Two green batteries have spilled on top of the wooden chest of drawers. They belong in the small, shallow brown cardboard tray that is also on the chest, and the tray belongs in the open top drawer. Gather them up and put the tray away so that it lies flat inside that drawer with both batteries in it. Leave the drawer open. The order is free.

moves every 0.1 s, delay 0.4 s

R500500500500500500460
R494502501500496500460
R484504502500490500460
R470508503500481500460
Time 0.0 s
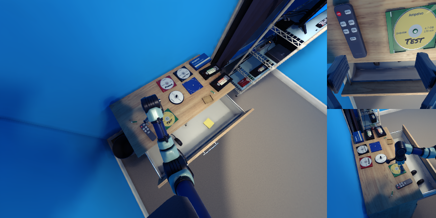C569 R486668299500600500582500557096e514633231

R458513504500472500460
R448516505500465500467
R444516506500463501500
R445516507501463501500
R447516507501464501500
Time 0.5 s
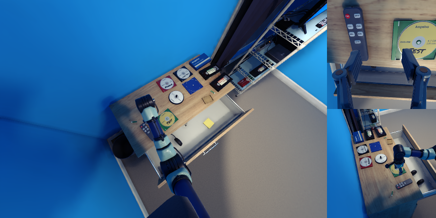C569 R477670300500600500569500572054e511631233

R456513505501470501500
R468508504500478501500
R482505502500487501500
R492501502
R499500500501499501500
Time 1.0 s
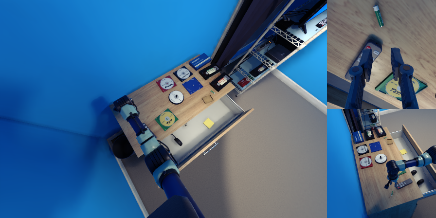C569 R450679303501600499513500599028e496622241

hold
hold
hold
R500503500
R500510500e500509500
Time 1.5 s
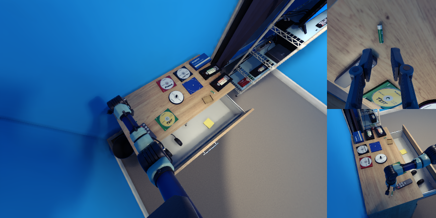C569 R443680304500600500497500600028e490616244

R500518500e500518500
R500522500e500523500
R500518500e500520500
R500511500
hold
hold
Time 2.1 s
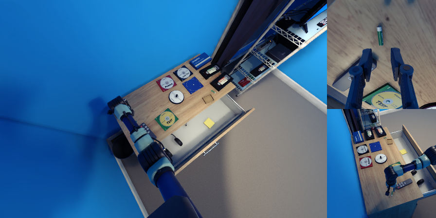C569 R444682302500600500496500600028e491618243

hold
hold
R500502500
R500512499500497500500
R500522498500494500500
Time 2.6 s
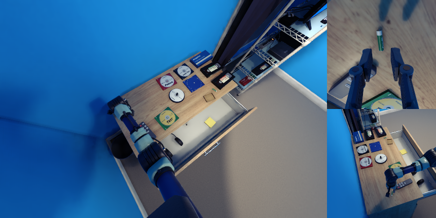C569 R444684302500600500498500600028e491620242

R500526498500495500500
R499525499
R499519500
R500513499
R500506500
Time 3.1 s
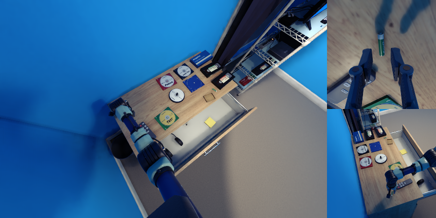C569 R445690302500600500492500600028e491619242

hold
hold
R500500500500499500472
hold
hold
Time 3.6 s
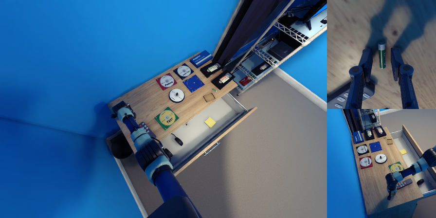C569 R444698301500600500492500600028e489617244

hold
hold
hold
hold
hold
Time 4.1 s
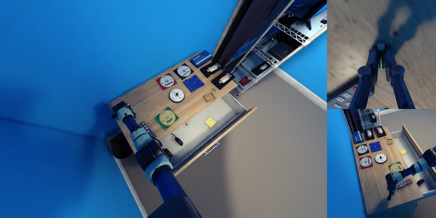C569 R444698301500600500491500600009e489617244

R500489500500501500500
R501478500500503500500
R507472501500511500500
R517473502499521500500
R534479505499532500500
R548489506499539499500
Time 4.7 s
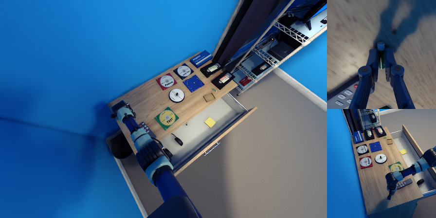C569 R444695301500600500492500600009e490618243

R557497507499542499500
R559500507500544499500
R559501507500544499500
R557501507500542499500
R547501507499534500500
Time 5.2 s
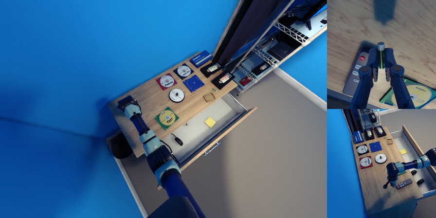C569 R459684303499600500539500592009e499626239

R533500505499523500500
R517500503500513499500
R507500501
hold
hold
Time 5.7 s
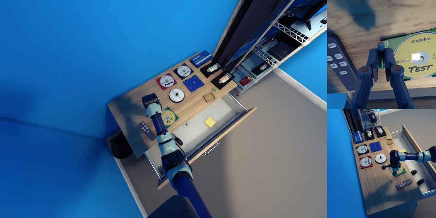C569 R486685306499600500588501547009e512632235

B500498500
B498492500
B496483500
B494473500
B492463500
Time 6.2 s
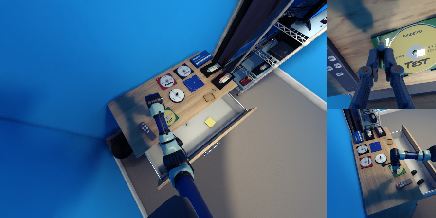C569 R489685307500600500592500540009e514633235

B490455500
B488448500
B487442500
B486437500
B485433500
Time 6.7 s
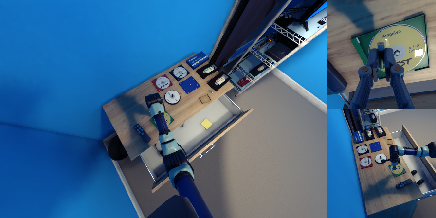C568 R491680311500600500591500541009e514628239

R500500500 B485431500
B484430500
B484429500
B484429500
B485432500
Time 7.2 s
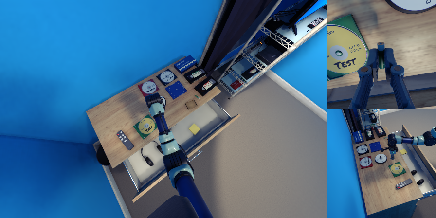C569 R489684309500600500591500542009e512632236

B486435500
B487440500
B488447500
B489454500
B491461500
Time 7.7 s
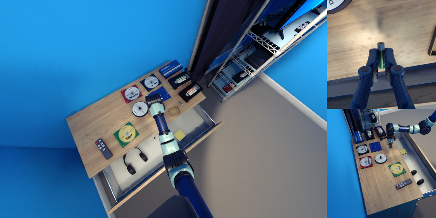C569 R491682310500600500591500541009e513630236

B493469500
B496478500
B498488500
hold
hold
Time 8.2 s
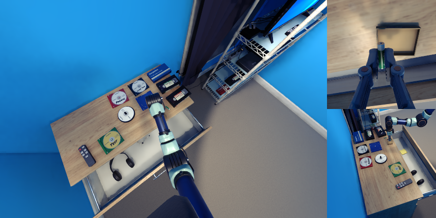C569 R490682309500600500591500541009e514631237

hold
hold
hold
R499508498500501500500
R498515496500502500500
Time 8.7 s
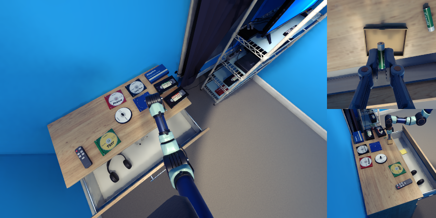C569 R488682309500600500591500541009e514630237

R497520495500502500500
R497520497500502500500
R499519498
R500515499
R500511500
R500507500
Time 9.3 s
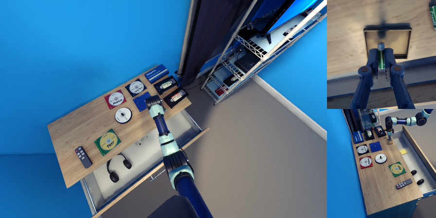C569 R487687308500600500592500539009e514631236

hold
hold
R500500500
hold
R500500500500500500514
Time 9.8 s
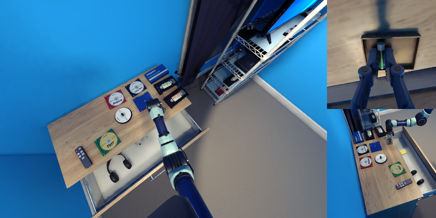C569 R487694308500600500592500538009e513631236

R500500500500500500508
hold
hold
R500498500
R500489500
R501478502500498500507
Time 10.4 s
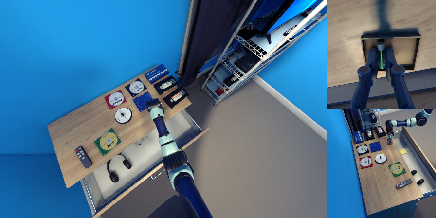C569 R487695308500600500592500538014e513631236

R508471511500489500500
R518472522500480500500
R531480536500472500500
R538491544500469500500
R534497539500474500500
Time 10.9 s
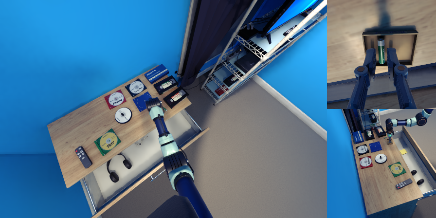C569 R487690308500600500592500539017e514631236

R523499527500482500500
R511500513500491499500
R504500505501497499500
hold
hold
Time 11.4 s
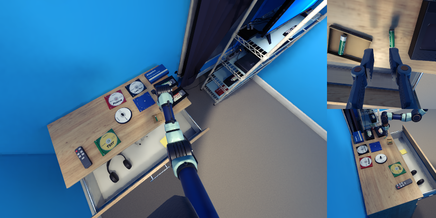C569 R501682324500600500567501574024e517623249

R499507498500502500500
R498515496500505500500
R498521496500505500500
R499521498500504500500
R499519499
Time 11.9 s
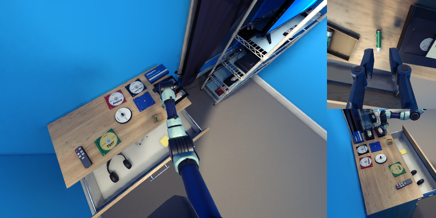C569 R504682328500600500560500580024e518621252

R500516499
R500512500501501500500
R500508501
hold
R500501500
